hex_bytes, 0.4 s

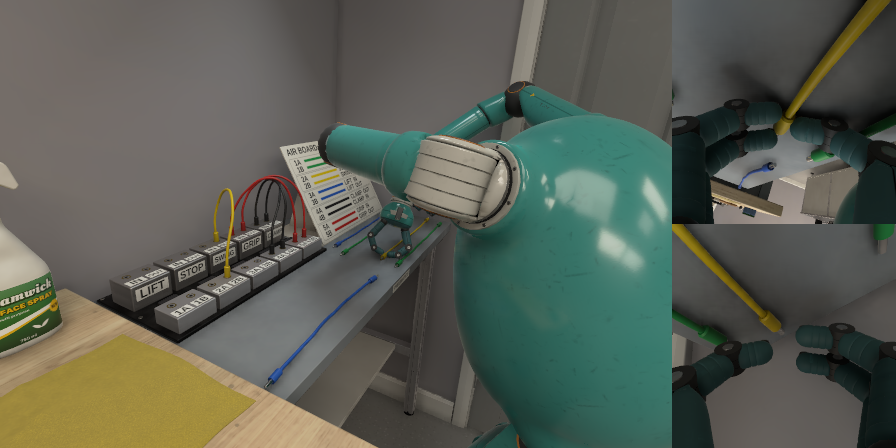R 317 371 1233, 24 86 46, -58 -25 78, 16, tips 0 -17 130, 12 16 131, -12 16 131. L 141 407 917, -29 87 -41, 95 24 -17, 7, tips 0 13 129, 12 -10 130, -12 -12 130. Base. Camera 1262, 1 33 94, 100 -3 0

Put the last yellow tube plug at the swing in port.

81B7E17E77F28077E8DF28008008008008008008008008007D87F17E6800800800FFF800800800800800800800800800800800800
